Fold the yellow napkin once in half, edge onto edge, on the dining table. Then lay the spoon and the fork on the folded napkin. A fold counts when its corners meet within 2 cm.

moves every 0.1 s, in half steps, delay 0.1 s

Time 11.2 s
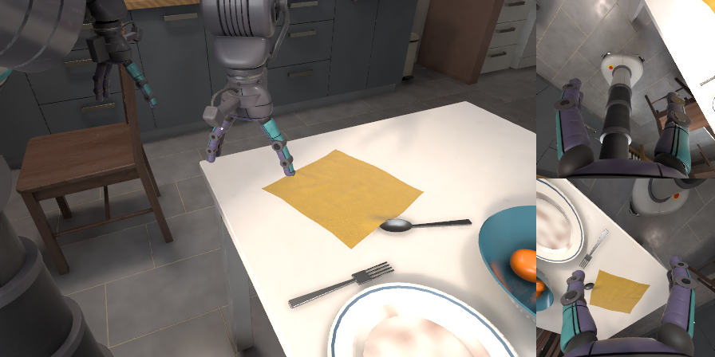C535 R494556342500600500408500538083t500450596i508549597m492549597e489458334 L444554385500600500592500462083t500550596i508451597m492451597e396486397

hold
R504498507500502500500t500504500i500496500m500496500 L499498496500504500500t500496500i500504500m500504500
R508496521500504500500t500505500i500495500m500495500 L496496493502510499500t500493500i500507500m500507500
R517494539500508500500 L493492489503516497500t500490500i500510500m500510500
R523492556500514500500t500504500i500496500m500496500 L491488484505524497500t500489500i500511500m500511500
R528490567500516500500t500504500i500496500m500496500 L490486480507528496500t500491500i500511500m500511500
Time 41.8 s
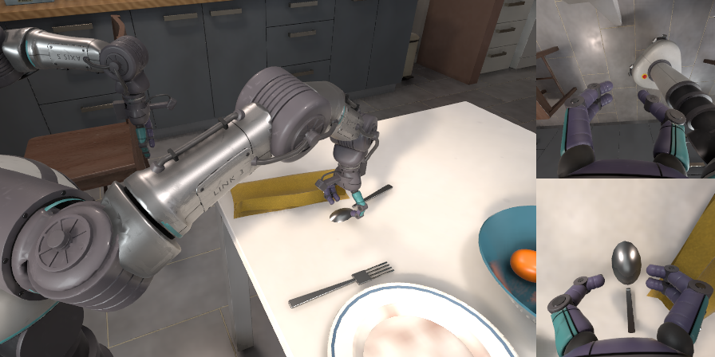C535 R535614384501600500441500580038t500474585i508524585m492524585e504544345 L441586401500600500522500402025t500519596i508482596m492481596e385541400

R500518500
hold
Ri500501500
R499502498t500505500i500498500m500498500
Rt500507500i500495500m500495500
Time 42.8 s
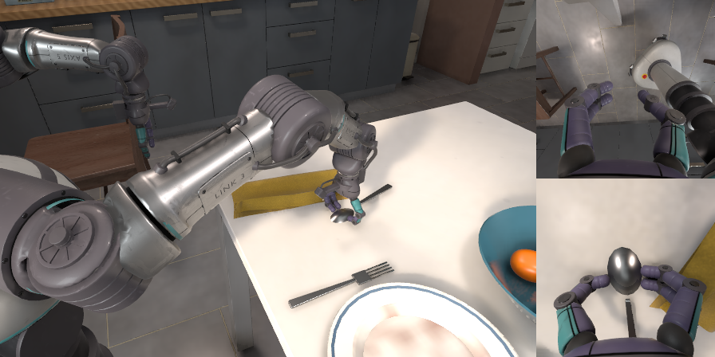C535 R535616384501600500441500581027t500480584i508519585m492519585e505546346 L441586401500600500522500402025t500519596i508482596m492481596e385541400

Rt500501498i500498499m500498499
R500500500t500505497i500496498m500496498
R500494500t500507497i500495498m500495498
R500488500
R500484500t500508498i500493498m500493498
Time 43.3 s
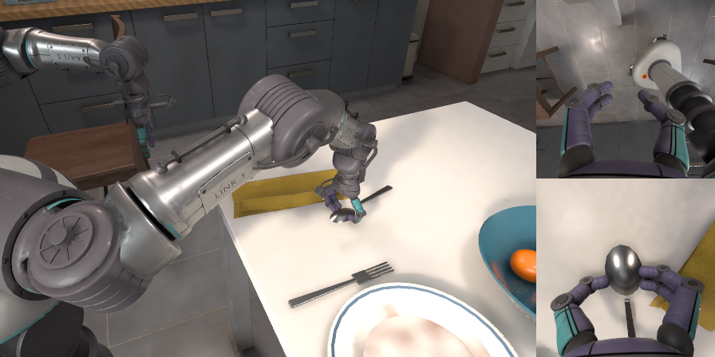C535 R535616384500600500441500581026t500480583i508517584m492518584e504546346 L441586401500600500522500402025t500519596i508482596m492481596e385541400

R500478500
R498472499
R498468499
R500464500
R500468500
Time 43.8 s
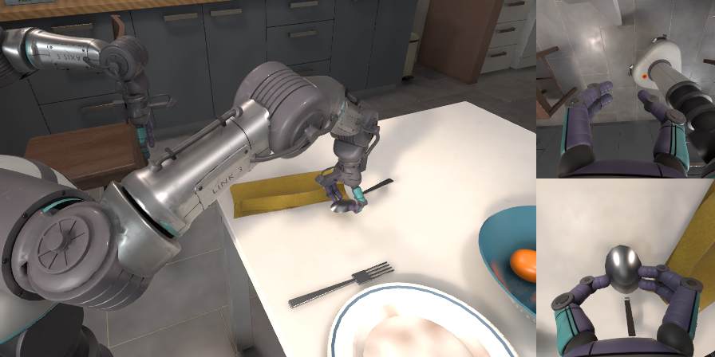C535 R535609384501600500441500581025t500480584i508517584m492517584e504542345 L441586401500600500522500402025t500519596i508482596m492481596e385541400

R500482500
hold
hold
R489486505500502500500
R476474511500506500500
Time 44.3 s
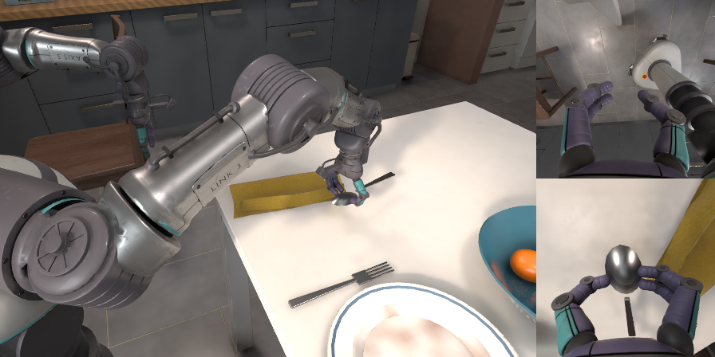C535 R534604384500600500441500581025t500480584i508517584m492517584e503539344 L441586401500600500522500402025t500519596i508482596m492481596e385541400

R462476519500510500500
R448482524500514500500
R437488529500518500500
R430496533500522500500
R426500534500522500500
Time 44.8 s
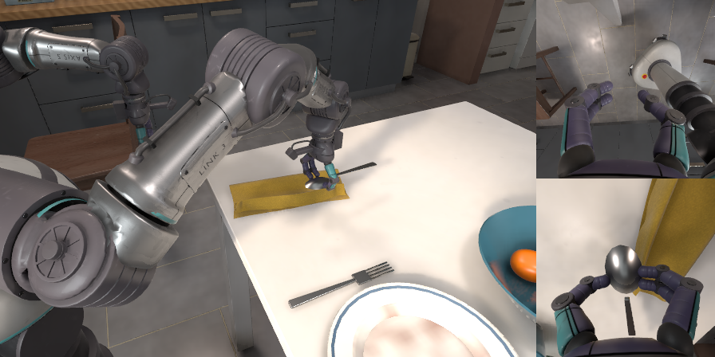C535 R521600390501600500452501588025t500480584i508517584m492517584e497533347 L441586401500600500522500402025t500519596i508482596m492481596e385541400

R426502534500522500500
R428502534500522500500
R428504534501522502500
R434512532501520502500
R445520527500518500500
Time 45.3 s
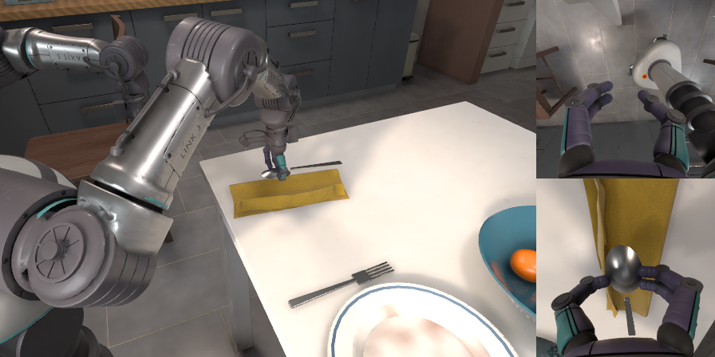C535 R501601400500600499472501596025t500480584i508517584m492517584e485531354 L441586401500600500522500402025t500519596i508482596m492481596e385541400

R465532516
R483542507502504499500
R495542503
R500536500500500500500
R500528500
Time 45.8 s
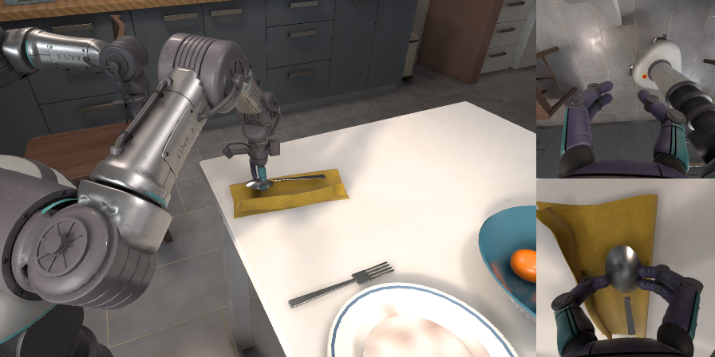C535 R494611403500600500478500598025t500480584i508517584m492517584e480536359 L441586401500600500522500402025t500519596i508482596m492481596e385541400

R500518500t500506498i500495499m500495498
R500508500t500502500i500498500m500498500
Rt500499500i500501500m500501500
R499500498
Rt500499499
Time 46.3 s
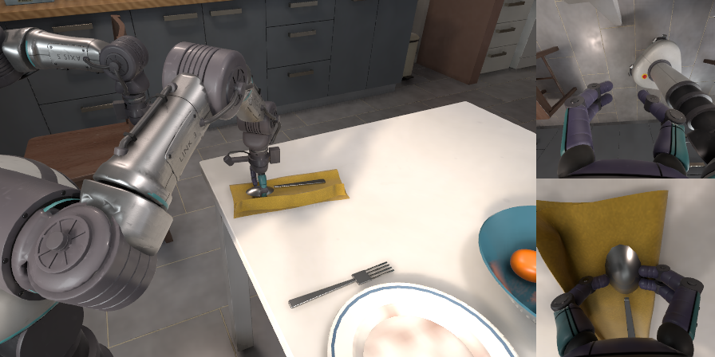C535 R494615403500600500478500598028t500478584i508518585m492518585e481539361 L441586401500600500522500402025t500519596i508482596m492481596e385541400

Ri500501500m500501500
Rt500497500i500503500m500503500
Rt500494501i500507500m500507500
Rt500496500
hold
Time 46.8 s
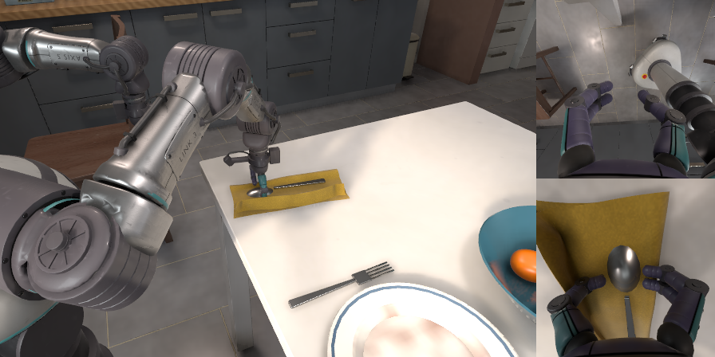C535 R494615403500600500478500598036t500474584i508522585m492522585e481539361 L441586401500600500522500402025t500519596i508482596m492481596e385541400

hold
hold
hold
hold
hold
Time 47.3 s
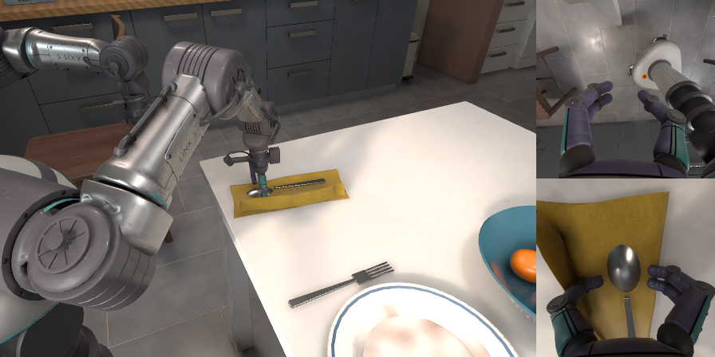C535 R494615403500600500478500598040t500473584i508525584m492525585e481539361 L441586401500600500522500402025t500519596i508482596m492481596e385541400

hold
hold
hold
R500482500
R502462499
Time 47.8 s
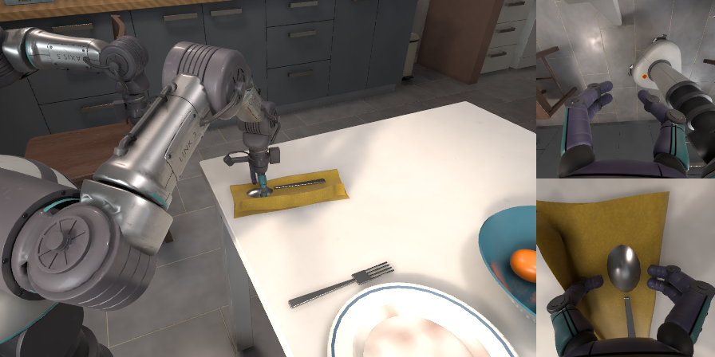C535 R494615403500600500478501598040t500473584i508525584m492525585e481539361 L441586401500600500522500402025t500519596i508482596m492481596e385541400

R502446493
R506442482t500503500i500498500m500498500
R519454454t500504500
R530472428t500506499i500496499m500496499
R533484415t500502500i500498500m500498500
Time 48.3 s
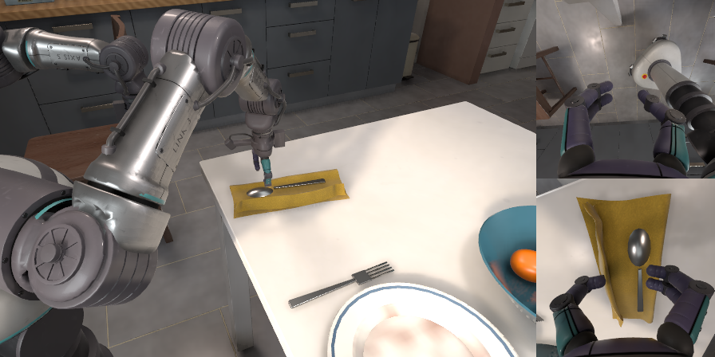C535 R498602396500600500478500598036t500476584i508524584m492524585e481529354 L441586401500600500522500402025t500519596i508482596m492481596e385541400

R535490408
R537494407500498500500t500502500i500497500m500497500
R537498407500494500500t500500501i500497500m500497500
R537502407498492501500t500503500i500496500m500496500
R537504407498490501500t500500499i500499500m500499500
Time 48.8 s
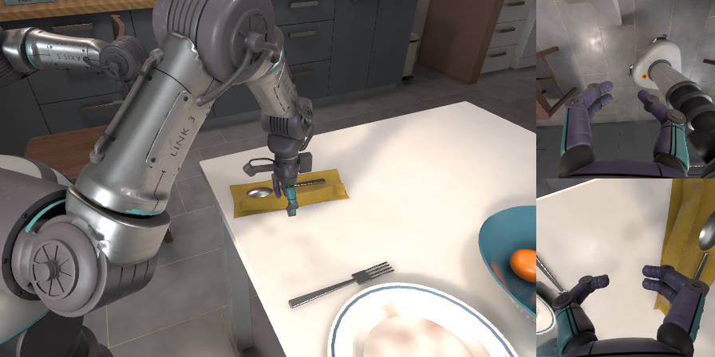C535 R509600368500600500474500597029t500479584i508519584m492520584e490517335 L441586401500600500522500402025t500519596i508482596m492481596e385541400

R535508408500488500500t500504498i500497499m500497499
R535510408499488498500t500501500i500498500m500498500
R534508412499488498500t500503501i500497501m500497501
R531508421500490500500t500500501i500499501m500499501
R525506439498492501500t500503499i500497499m500497499
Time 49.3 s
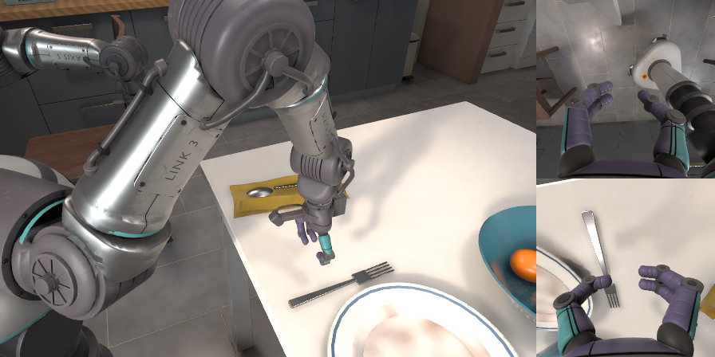C535 R518603344500600500464500593023t500482584i508516585m492517585e496515318 L441586401500600500522500402025t500519596i508482596m492481596e385541400

R516504458498494501500t500501500i500498500m500498500
R507502480m500498500
R502500493t500503499i500497499m500497499
Rt500500501i500500501m500500501
Rt500501500m500501500
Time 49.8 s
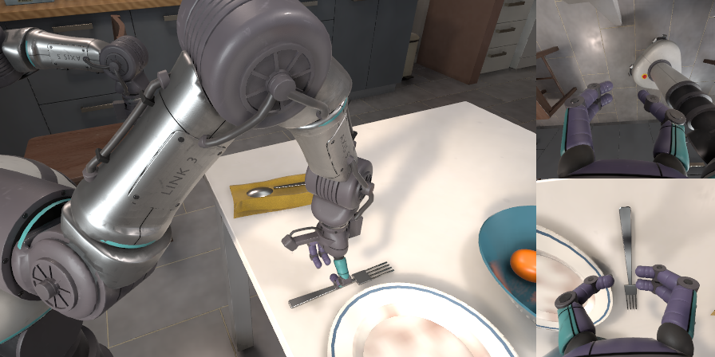C535 R520603338500600500461500592018t500484583i508514584m492514584e498516314 L441586401500600500522500402025t500519596i508482596m492481596e385541400

R500502500t500500501i500501501
R496520501
R490538501
R489546499
R493546498
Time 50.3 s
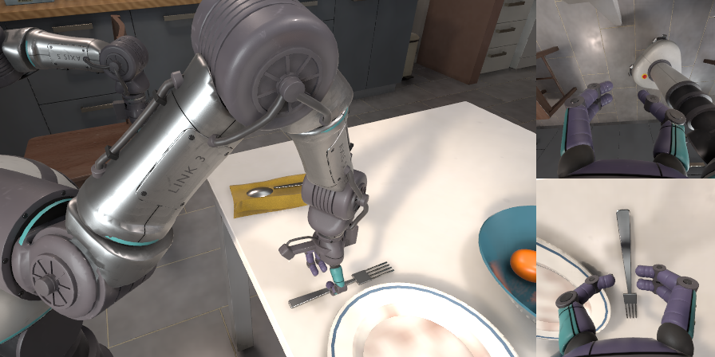C535 R519610338500600499462501592019t500484584i508514585m492515585e500519318 L441586401500600500522500402025t500519596i508482596m492481596e385541400

R498536501
R500524500
R500514500
hold
hold
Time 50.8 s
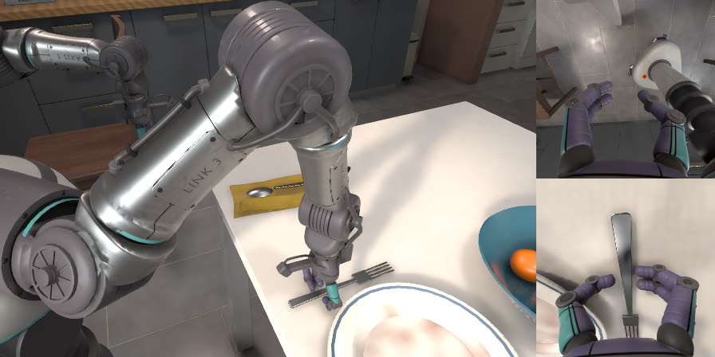C535 R519616338500600500462500592018t500485584i508514584m492515584e503523322 L441586401500600500522500402025t500519596i508482596m492481596e385541400

Rt500502500i500499500m500499500
Rt500505500i500495500m500495500
hold
R499500498t500504500
Ri500496500m500496500
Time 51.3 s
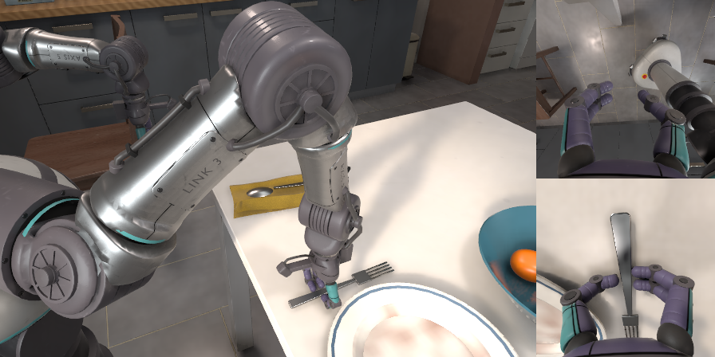C535 R519616338500600500462500592011t500489584i508510584m492511584e503523322 L441586401500600500522500402025t500519596i508482596m492481596e385541400

Rt500502500i500496500m500496500
Rt500499500i500499500m500496500
Rt500498500i500501500
R500500500t500502498i500498499m500499499
R500496500t500506497i500496498m500498498
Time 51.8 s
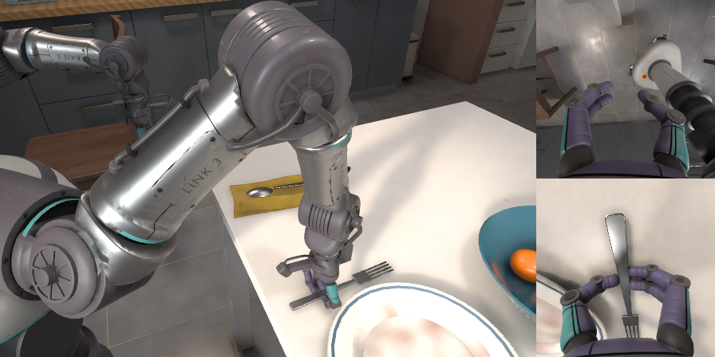C535 R519616338500600500462500592008t500489584i508509584m492508584e503523322 L441586401500600500522500402025t500519596i508482596m492481596e385541400

R500490500t500508495i500494497m500496497
R498484501t500506497i500495498m500496498
R499480502t500507497i500494498m500495498
R499474504t500507496i500494497
R497468505i500493497m500494497
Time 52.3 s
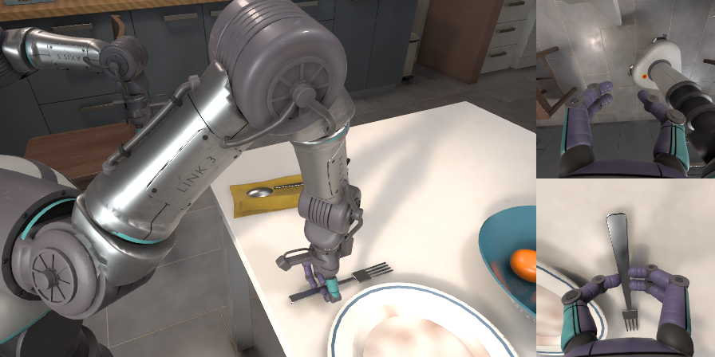C535 R519612339500600500462500592005t500491584i508508585m492506584e501520320 L441586401500600500522500402025t500519596i508482596m492481596e385541400

R496466507t500507496i500492496m500495498
R498466507
R499478504t500507496i500490494
hold
hold
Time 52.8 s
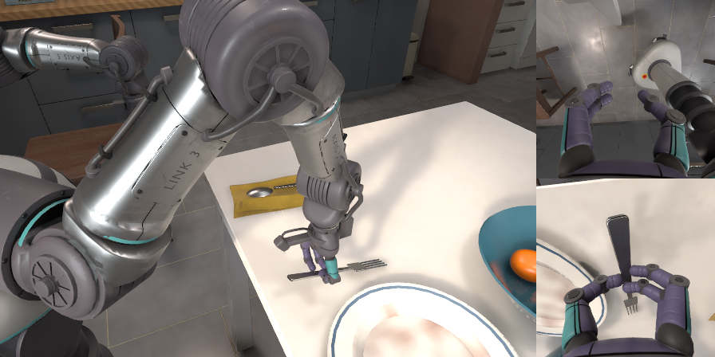C535 R518605340500600500461500592001t500492584i508509586m492501582e497516317 L441586401500600500522500402025t500519596i508482596m492481596e385541400

Ri500489493
R498502501
R495516505
R492530508
R492536508
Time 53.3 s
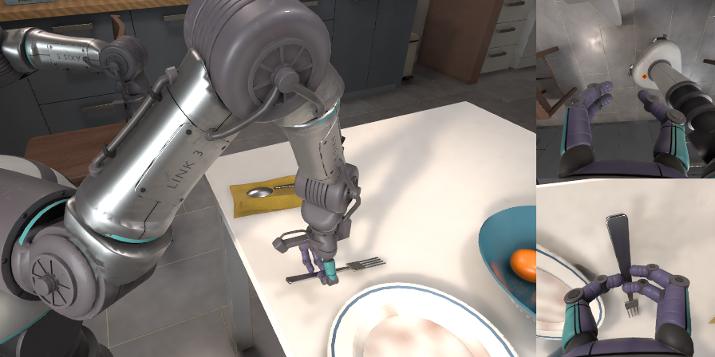C535 R517608341500600500462500592001t500492584i508509586m492501582e498517318 L441586401500600500522500402025t500519596i508482596m492481596e385541400

R494534508t500506497i500488492m500499500
R495528505
R499520502t500504497i500496498
R500510500t500500499i500501501m500502501
Rt500493502i500509503m500509503
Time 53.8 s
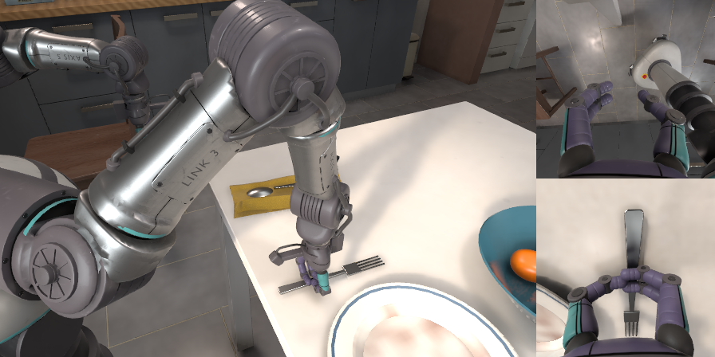C535 R516616342500600500462500592000t500497581i508501581m492501582e501522325 L441586401500600500522500402025t500519596i508482596m492481596e385541400

Rt500488504i500513503m500513503
Rt500489503i500512502m500512502
Rt500493501i500509501m500510501
R500502500i500506501m500507501
Ri500505501m500506501
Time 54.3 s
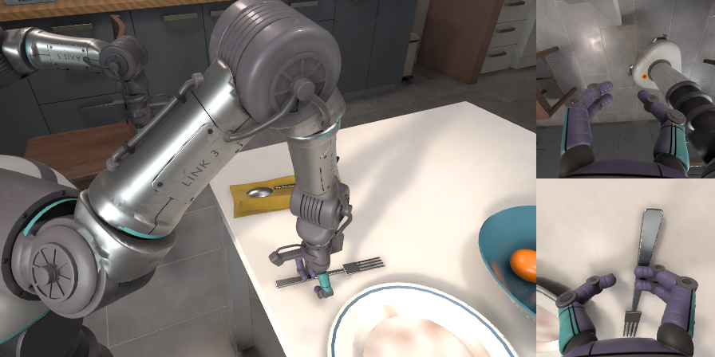C535 R516616342500600500462500592017t500485584i508514584m492514584e501522325 L441586401500600500522500402025t500519596i508482596m492481596e385541400

hold
hold
Ri500502502m500503502
hold
Rm500502502
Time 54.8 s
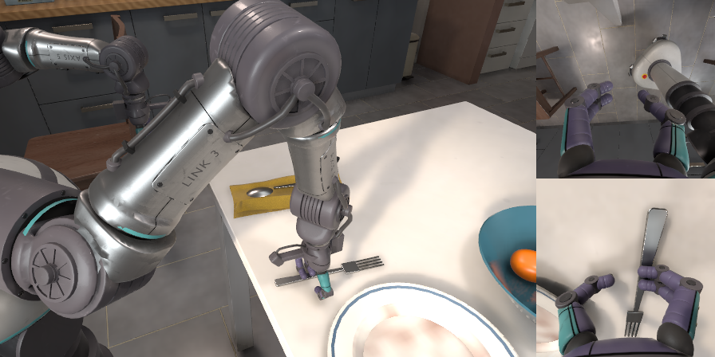C535 R516616342500600500462500592021t500484584i508516584m492517584e501522325 L441586401500600500522500402025t500519596i508482596m492481596e385541400

hold
Rm500501502
Ri500501502
hold
Rm500501502
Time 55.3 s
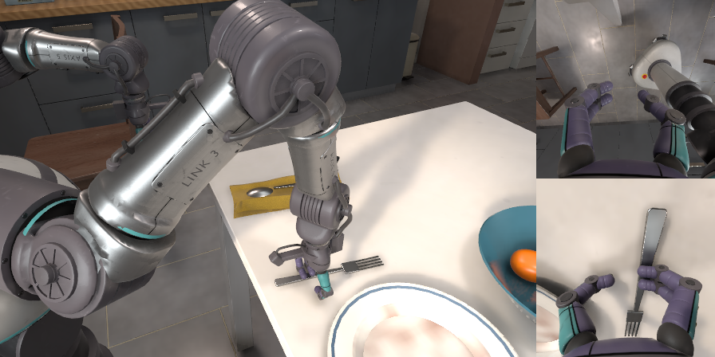C535 R516615342500600500462500592021t500484584i508516584m492517584e501522325 L441586401500600500522500402025t500519596i508482596m492481596e385541400

Ri500501502m500500502
hold
hold
Ri500501502
Rm500500502
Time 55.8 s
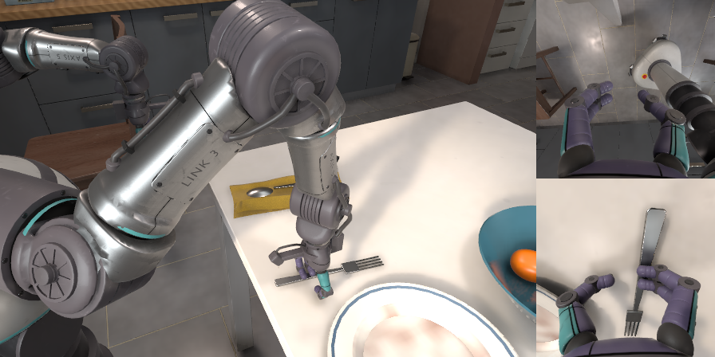C535 R516615342500600500461500592020t500484584i508515585m492516585e501522325 L441586401500600500522500402025t500519596i508482596m492481596e385541400

hold
hold
hold
hold
hold
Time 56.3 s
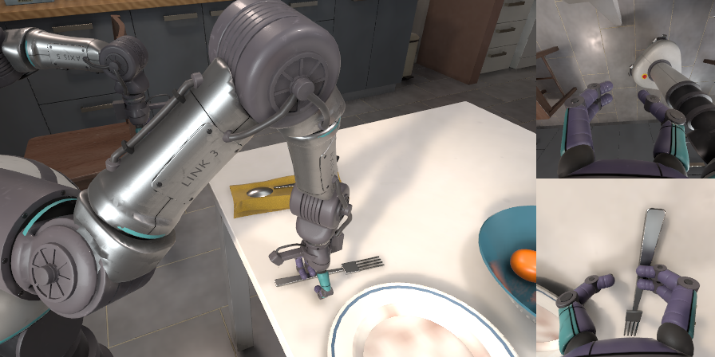C535 R516615342500600500461500592019t500484584i508515585m492515585e501522325 L441586401500600500522500402025t500519596i508482596m492481596e385541400

hold
hold
hold
Ri500502501
hold
